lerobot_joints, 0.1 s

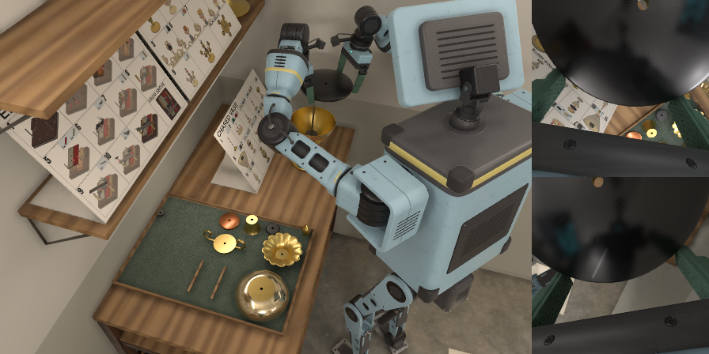R joints 97 17 -62 82 88 -107 -12, 486 -55 408, 4 18 -98, 97 -22 0, 110. L joints 95 16 -55 70 84 -114 -50, 521 100 406, -4 -19 -98, -97 22 0, 110. Torso joints 517. Base. Camera -424 819 1274, 58 -35 -74, -52 -85 -1
{"right_j1.pos": 97.3, "right_j2.pos": 17.2, "right_j3.pos": -61.8, "right_j4.pos": 82.3, "right_j5.pos": 88.3, "right_j6.pos": -107.2, "right_j7.pos": -12.1, "right_grip.pos": 100, "left_j1.pos": 95.0, "left_j2.pos": 16.3, "left_j3.pos": -55.3, "left_j4.pos": 70.1, "left_j5.pos": 84.3, "left_j6.pos": -113.9, "left_j7.pos": -49.6, "left_grip.pos": 100, "t1.pos": 516.7, "forward.pos": 0.0, "left.pos": 0.0, "turn_left.pos": 0.0}

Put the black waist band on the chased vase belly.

{"right_j1.pos": 97.1, "right_j2.pos": 16.9, "right_j3.pos": -61.6, "right_j4.pos": 82.3, "right_j5.pos": 88.0, "right_j6.pos": -106.0, "right_j7.pos": -11.6, "right_grip.pos": 100, "left_j1.pos": 94.9, "left_j2.pos": 15.6, "left_j3.pos": -55.1, "left_j4.pos": 69.8, "left_j5.pos": 84.9, "left_j6.pos": -113.4, "left_j7.pos": -49.6, "left_grip.pos": 99, "t1.pos": 516.8, "forward.pos": 0.0, "left.pos": -0.2, "turn_left.pos": 0.0}
